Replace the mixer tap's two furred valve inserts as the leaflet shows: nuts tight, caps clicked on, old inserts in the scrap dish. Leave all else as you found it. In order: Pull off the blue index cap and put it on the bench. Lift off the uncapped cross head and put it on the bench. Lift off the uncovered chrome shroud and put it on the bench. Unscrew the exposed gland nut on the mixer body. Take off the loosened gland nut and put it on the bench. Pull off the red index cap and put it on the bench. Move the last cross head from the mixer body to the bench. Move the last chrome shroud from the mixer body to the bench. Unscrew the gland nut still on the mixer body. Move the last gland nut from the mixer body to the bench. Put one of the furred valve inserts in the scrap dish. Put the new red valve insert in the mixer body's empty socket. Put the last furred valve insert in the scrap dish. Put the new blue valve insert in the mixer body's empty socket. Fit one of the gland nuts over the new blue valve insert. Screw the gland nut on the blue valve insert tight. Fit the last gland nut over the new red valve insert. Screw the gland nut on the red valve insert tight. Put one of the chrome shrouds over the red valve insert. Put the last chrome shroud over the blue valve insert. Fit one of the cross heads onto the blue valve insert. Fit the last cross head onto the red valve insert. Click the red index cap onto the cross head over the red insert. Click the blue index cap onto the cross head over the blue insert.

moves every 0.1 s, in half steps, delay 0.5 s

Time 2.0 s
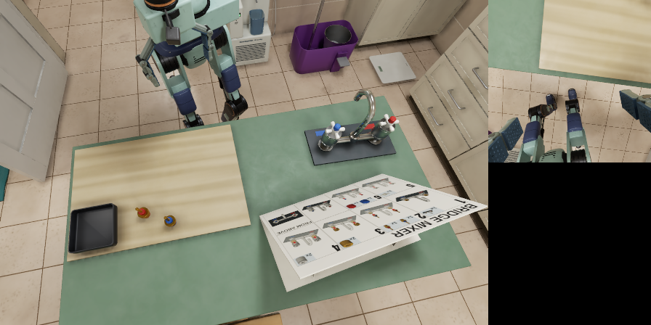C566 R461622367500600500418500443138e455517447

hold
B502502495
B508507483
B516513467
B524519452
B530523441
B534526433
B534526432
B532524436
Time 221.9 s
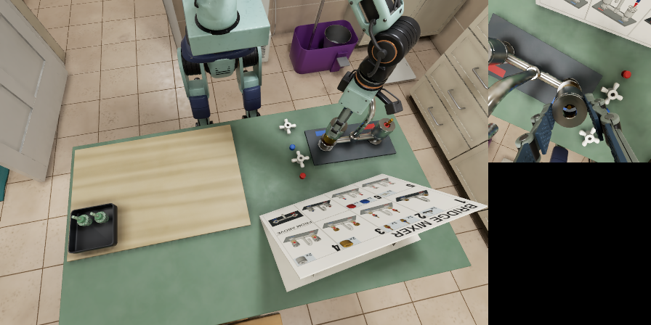C566 R568655348500600500442500419048e514538397

hold
R500502500500500500515
R500502500500500500512
hold
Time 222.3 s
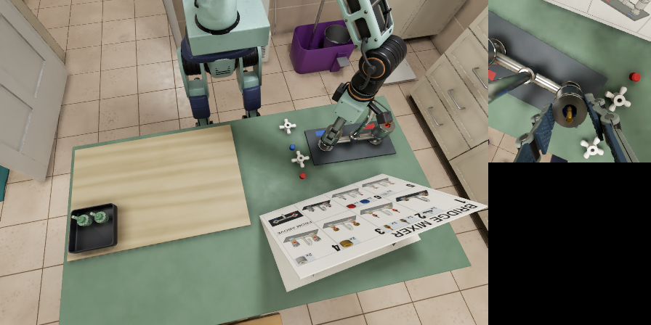C566 R568664348500600500442500419048e516541395

hold
hold
hold
R500474500
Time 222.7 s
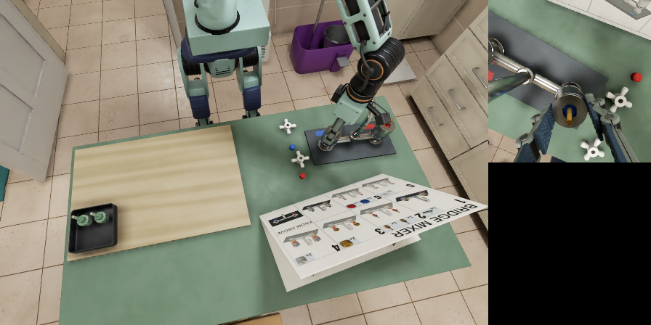C566 R568664348500600500442500419052e516541395

R500446500500500500495
R498424501
R495420503
R483444510
R465480520
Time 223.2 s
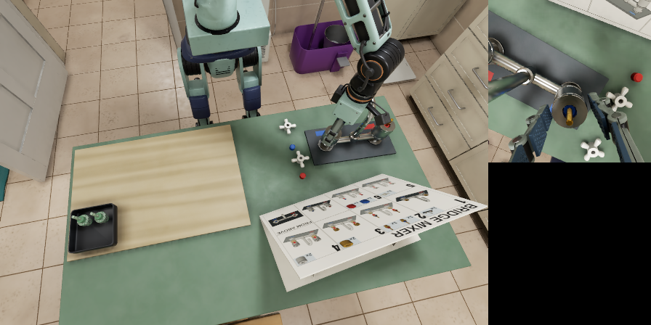C566 R568664348500600500442500419060e516540396

R445514532
R429538541
R426564541
R433580537
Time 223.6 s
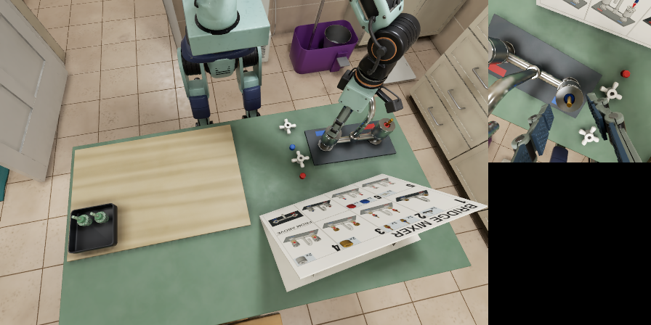C566 R568648348500600500442500419055e510533401

R436588537
R441586537
R450568529
R464548521
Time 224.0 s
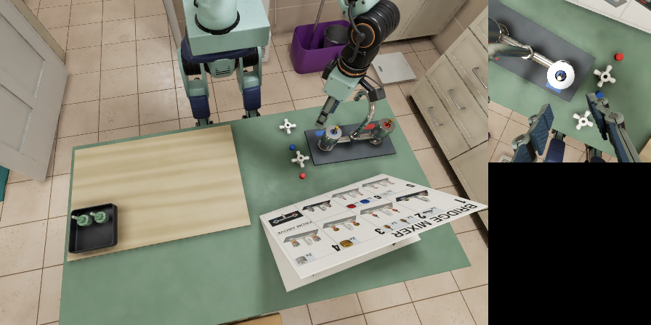C566 R555652356500600500442500419055e504529405

R483524510
R495506503
hold
hold
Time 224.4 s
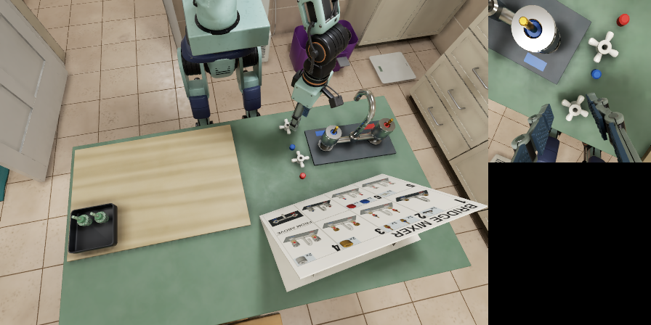C566 R541671364500600500442500419055e504531402

R500518500
R500534500
R500534500
R500522500
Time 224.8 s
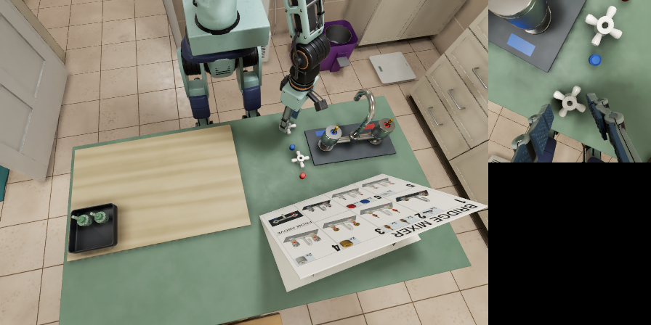C566 R538675366500600500442500419055e505531401

R498512501
R500504500
hold
R500500500500500500475
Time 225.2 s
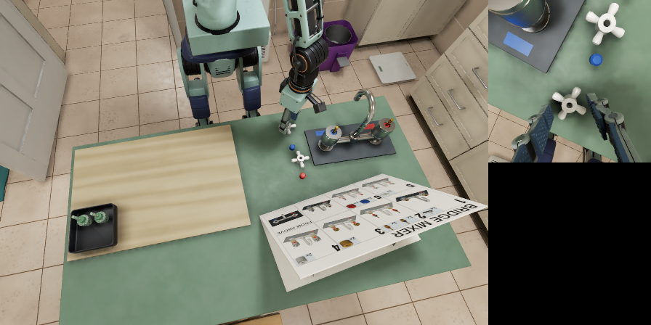C566 R538680366500600501442500419055e507534398

hold
hold
hold
hold
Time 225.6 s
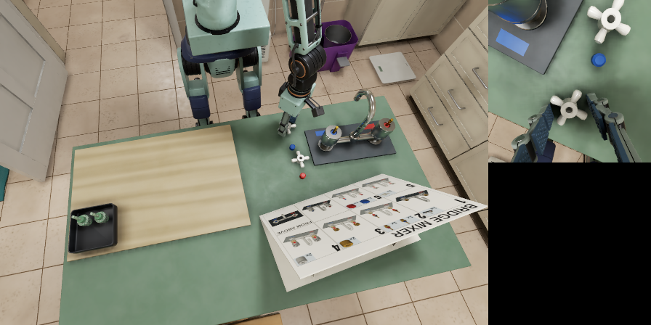C566 R538682366500600500442500419055e508535397

hold
hold
hold
R500478500
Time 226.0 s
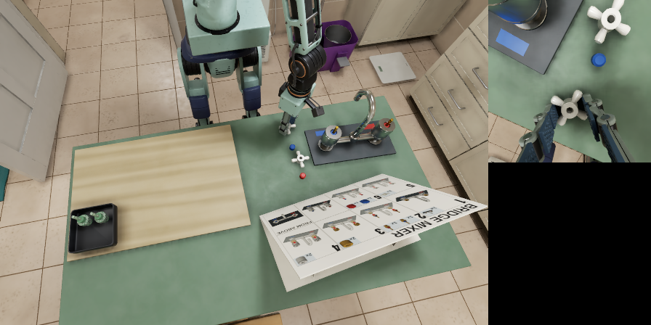C566 R538682366500600500442500419040e508535397

R502454499
R510434497
R523428489
R543426475
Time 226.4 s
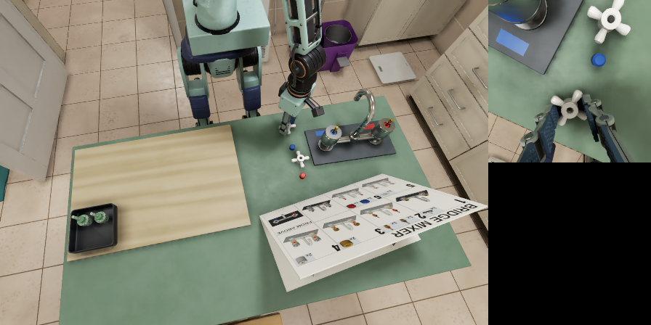C566 R538682366500600500442500419039e508535397

R560426465500498500500
R569428460
R573426458
R575434458
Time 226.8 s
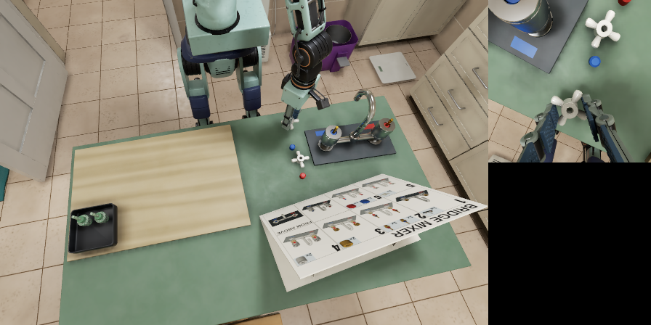C566 R540669364500600500441500419039e503529403

R574446459500498500500
R560462465
R541478476
R521490488
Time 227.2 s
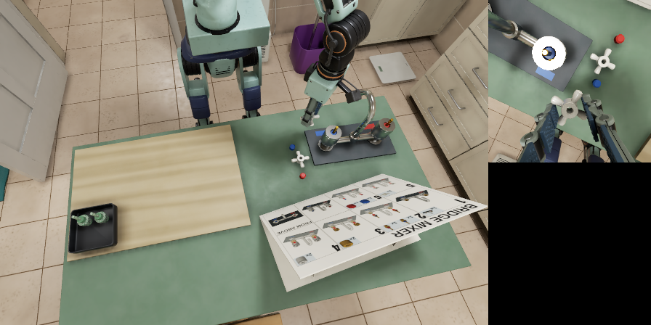C566 R554653356500600500442500418039e504529405

R507496496
hold
hold
R500520500
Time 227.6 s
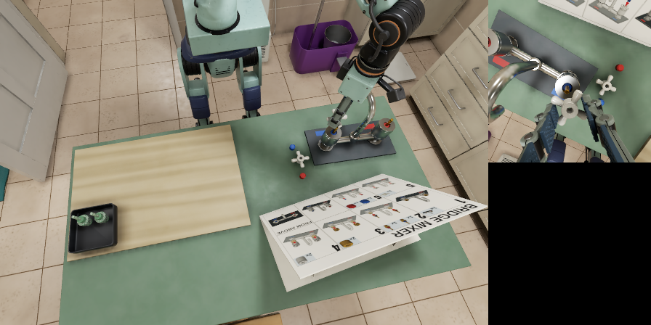C566 R567644349499600500443500418039e510533401

R499538498
R499540498
R500532500
R500532500
R500538500
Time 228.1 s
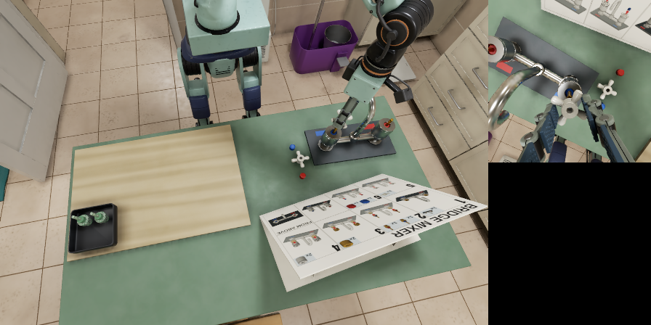C566 R568644348500600500443500418039e511534401

R500534500
R500524500
R500512500
hold
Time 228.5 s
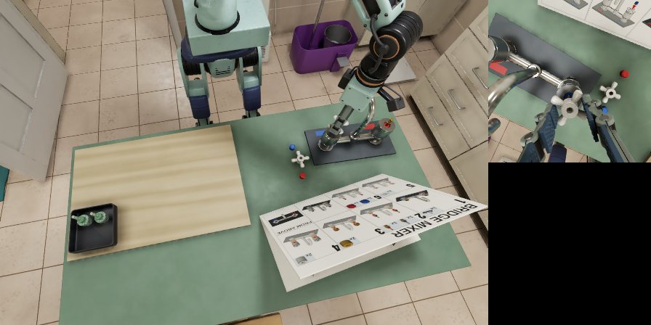C566 R568652348500600500443500418039e513536398

hold
R500502500500500500514
R500502500500500500513
hold
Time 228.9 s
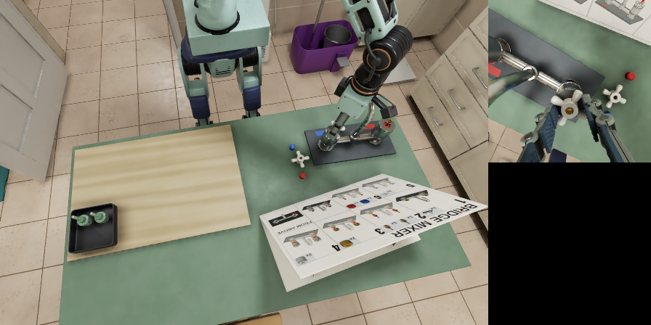C566 R568658348500600500443500418039e514538396

hold
hold
hold
R500470500
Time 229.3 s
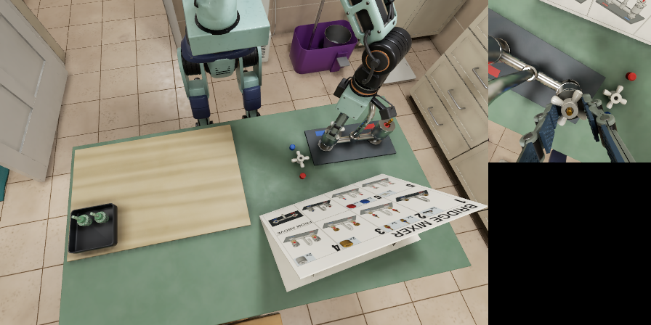C566 R568658348500600500443500418048e514538396

R497442499500500500503
R494434497
R483446491500498500500
R460478475
R433510460500498500500
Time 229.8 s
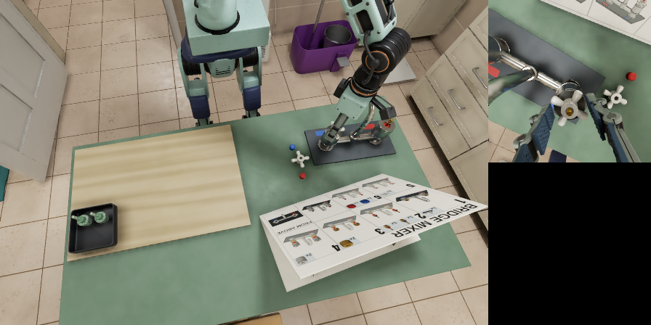C566 R568656348500600500443500418052e513538397

R422540453
R427560455500498500500
R447590469501496502500
R468608481
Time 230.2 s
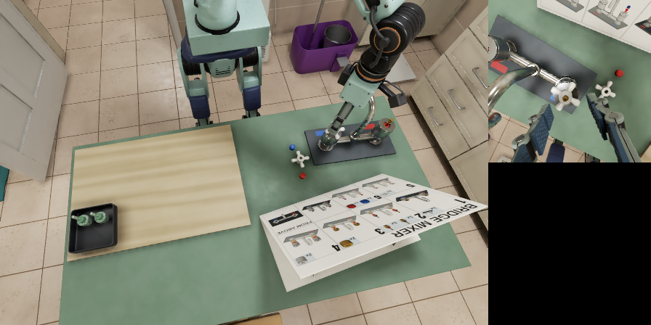C566 R564645346500600500444500417055e508533400

R485596490498498501500
R491570496
R497534499
R500510500
